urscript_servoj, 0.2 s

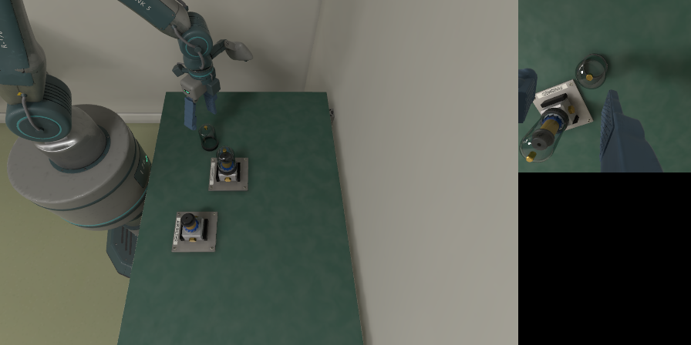R joints -8 13 129 -1 37 55, 420 51 1011, 0 -1 -100, 73 69 0, 72. Torso joints 222. Base. Camera 474 -535 1695, 8 46 -89, 99 -15 0
servoj([-0.1368, 0.2323, 2.2562, -0.0189, 0.6485, 0.9654])
rq_move(50)
set_torso([0.222])
set_base([0.000, 0.000, 0.0000])

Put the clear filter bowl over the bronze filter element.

servoj([-0.1626, 0.2835, 2.2695, -0.0076, 0.5832, 0.9302])
set_base([0.000, 0.000, 0.0002])
